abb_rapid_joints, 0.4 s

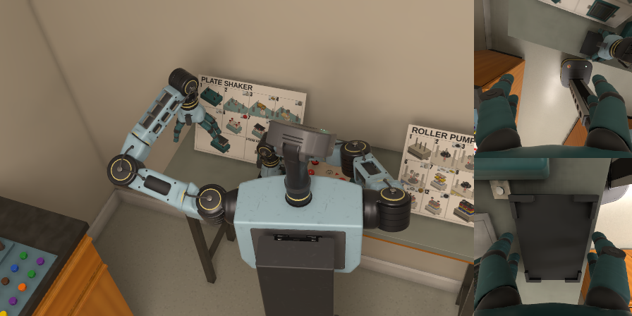R joints 71 -12 -95 60 -106 80 89, 428 130 26, 0 0 -100, -97 26 0, 112, tips 19 -67 131, 19 66 131, -19 65 131, -19 -65 132. L joints 110 77 -79 113 -73 116 -50, 379 347 344, 0 0 -100, 0 -100 0, 112, tips 19 66 131, 19 -66 131, -19 -66 131, -19 66 131. Torso joints 779. Base. Camera -830 -96 1638, 64 17 -75, 12 -98 -12
T_ROB_R: MoveAbsJ [71.2,-12.2,-94.8,59.8,-105.8,80.2,88.9], vmax, fine, tool0;
T_ROB_R: g_MoveTo 111.7;
T_ROB_R: Set_thumb [18.6,-66.6,130.8];
T_ROB_R: Set_index [18.6,65.8,131.3];
T_ROB_R: Set_middle [-18.6,65.3,131.5];
T_ROB_R: Set_ring [-18.6,-64.8,131.5];
T_ROB_L: MoveAbsJ [109.9,77.2,-79.2,112.7,-73.1,115.7,-50.2], vmax, fine, tool0;
T_ROB_L: g_MoveTo 111.7;
T_ROB_L: Set_thumb [18.6,66.1,131.0];
T_ROB_L: Set_index [18.6,-66.1,131.0];
T_ROB_L: Set_middle [-18.6,-66.1,131.0];
T_ROB_L: Set_ring [-18.6,66.1,131.0];
Set_torso [779.1];
Set_base [0.0,0.0,0.0];

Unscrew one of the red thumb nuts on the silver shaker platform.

T_ROB_R: MoveAbsJ [72.3,-11.7,-94.1,61.2,-105.3,81.3,89.6], vmax, fine, tool0;
T_ROB_R: Set_thumb [18.6,-66.1,130.9];
T_ROB_R: Set_index [18.6,66.1,131.3];
T_ROB_R: Set_middle [-18.6,65.7,131.5];
T_ROB_R: Set_ring [-18.6,-65.4,131.6];
